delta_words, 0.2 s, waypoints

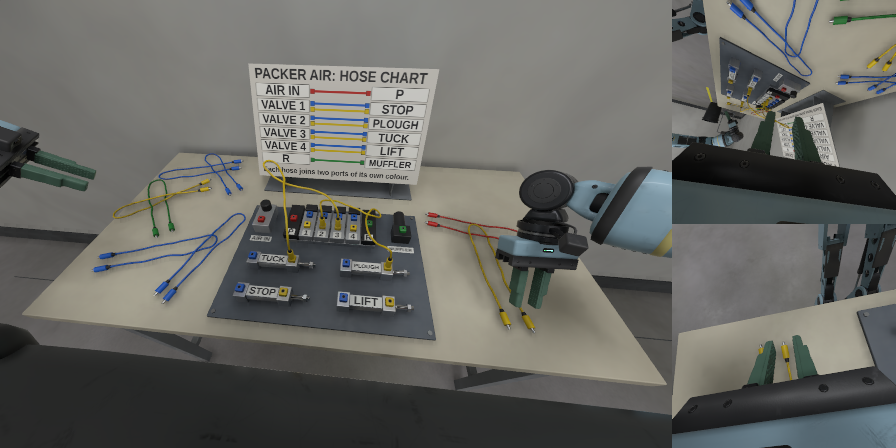R 365 426 168, -5 77 -63, -100 0 7, 25. L -479 269 340, 72 67 18, -25 0 97, 25. Base. Head 5 50. Camera 521, 0 76 64, 100 0 0

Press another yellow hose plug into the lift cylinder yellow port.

R right 5 down 25 near 1 tipnear 1 cw 1 L right 0 tipaway 0 B500500500
